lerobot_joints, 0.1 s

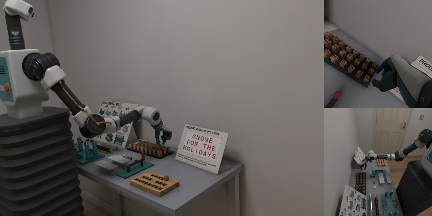R joints 15 23 80 32 -59 -2, 524 -367 87, 0 14 -99, 100 -2 0, 10, tips 15 29 124, 15 65 126, 7 44 75, -10 40 66, -21 39 59. Torso joints 461. Base. Camera -631 -1367 595, 75 63 -20, 63 -77 -8
{"j1.pos": 15.3, "j2.pos": 23.0, "j3.pos": 79.7, "j4.pos": 31.6, "j5.pos": -59.4, "j6.pos": -2.3, "grip.pos": 10, "thumb_x.pos": 15.2, "thumb_y.pos": 29.1, "thumb_z.pos": 124.4, "index_x.pos": 15.0, "index_y.pos": 64.9, "index_z.pos": 125.7, "middle_x.pos": 6.6, "middle_y.pos": 43.5, "middle_z.pos": 74.7, "ring_x.pos": -9.8, "ring_y.pos": 40.2, "ring_z.pos": 66.5, "little_x.pos": -21.0, "little_y.pos": 39.5, "little_z.pos": 59.2, "t1.pos": 461.0, "forward.pos": 0.0, "left.pos": 0.0, "turn_left.pos": 0.0}

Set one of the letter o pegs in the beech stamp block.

{"j1.pos": 22.3, "j2.pos": 11.6, "j3.pos": 71.7, "j4.pos": 13.6, "j5.pos": -57.0, "j6.pos": 0.3, "grip.pos": 11, "thumb_x.pos": 15.3, "thumb_y.pos": 28.8, "thumb_z.pos": 124.4, "index_x.pos": 14.9, "index_y.pos": 65.0, "index_z.pos": 125.8, "middle_x.pos": 6.5, "middle_y.pos": 43.6, "middle_z.pos": 74.8, "ring_x.pos": -9.9, "ring_y.pos": 40.2, "ring_z.pos": 66.7, "little_x.pos": -20.6, "little_y.pos": 39.3, "little_z.pos": 58.6, "t1.pos": 461.1, "forward.pos": 0.0, "left.pos": -0.1, "turn_left.pos": 0.0}
